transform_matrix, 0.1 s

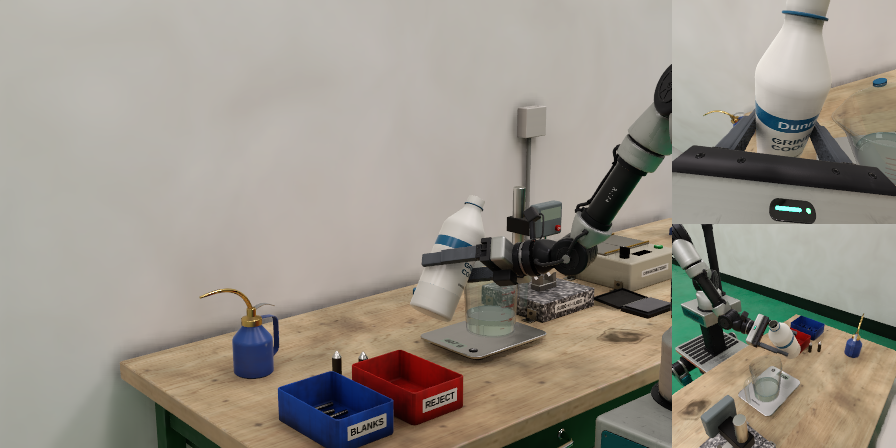R 635 -61 180, 91 34 -23, 16 -81 -56, 84. Camera -643 1166 689, 77 -59 -23, -61 -79 -2
matrix: 0.383 0.163 0.909 0.635 -0.470 -0.813 0.344 -0.061 0.795 -0.559 -0.235 0.180; gripper: 0.084

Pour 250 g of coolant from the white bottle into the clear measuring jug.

matrix: 0.397 0.332 0.855 0.616 -0.322 -0.823 0.469 -0.043 0.859 -0.461 -0.220 0.173; gripper: 0.074
